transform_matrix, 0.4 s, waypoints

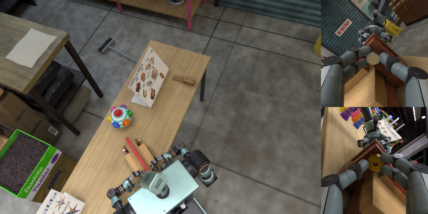R 317 -54 102, 5 100 0, 58 -3 81, 19, tips 0 -18 144, 12 18 146, -12 18 146. L 321 49 103, -4 -100 0, -63 3 -78, 14, tips 0 16 145, 12 -14 146, -12 -16 145. Base. Camera -167 3 1845, 43 -19 -88, -59 -80 -11
right matrix: -0.811 0.583 0.047 0.317 0.040 -0.026 0.999 -0.054 0.584 0.812 -0.002 0.102; gripper: 0.019; thumb: 0.000 -0.018 0.144; index: 0.012 0.018 0.146; middle: -0.012 0.018 0.146
left matrix: -0.778 -0.627 -0.043 0.321 0.032 0.029 -0.999 0.049 0.628 -0.778 -0.003 0.103; gripper: 0.014; thumb: 0.000 0.016 0.145; index: 0.012 -0.014 0.146; middle: -0.012 -0.016 0.145
base: 0.000 0.000 0.000

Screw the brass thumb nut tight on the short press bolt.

right matrix: -0.025 0.999 0.045 0.316 0.004 -0.045 0.999 -0.054 1.000 0.025 -0.003 0.104; gripper: 0.004; thumb: 0.000 -0.006 0.140; index: 0.012 0.009 0.143; middle: -0.012 0.009 0.143
left matrix: -0.971 0.236 -0.042 0.323 0.042 -0.005 -0.999 0.050 -0.236 -0.972 -0.005 0.103; gripper: 0.000; thumb: 0.000 -0.008 0.133; index: 0.012 0.003 0.139; middle: -0.012 0.006 0.136
